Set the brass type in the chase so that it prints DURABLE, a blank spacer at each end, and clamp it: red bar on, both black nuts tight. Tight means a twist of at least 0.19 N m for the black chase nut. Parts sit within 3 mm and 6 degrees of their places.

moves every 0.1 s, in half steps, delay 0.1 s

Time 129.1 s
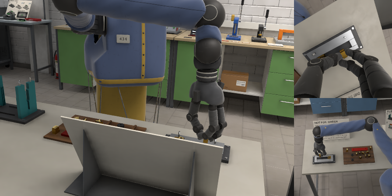C520 R549602452507600498563494423000t500486677i515515679m485498668e440504489

R501496503498500499500
hold
hold
R505498507
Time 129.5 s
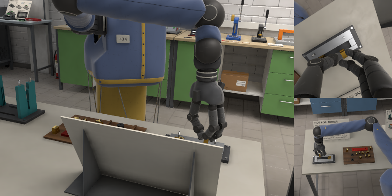C520 R549602452507600497563493423000t500486677i515515679m485498668e440504489

R510498516e510494503
R510506516e512490504
R506514510e510494503
R501520503500502500500e508498502
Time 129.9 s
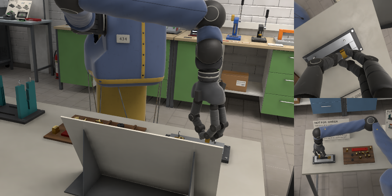C520 R550604454507600497563493423000t500486677i515515679m485498668e441502490

R500518500e505494503
R501518503e506498501
R501518503e506502501
R501516503e506502501
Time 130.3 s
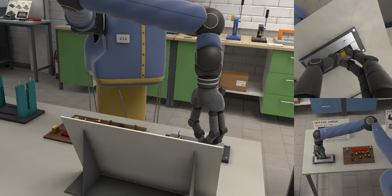C520 R550608454507600497563493422000t500487677i515515679m485498668e442500491

Re504504500
hold
hold
Rt500495499i500504499
Rt500496498
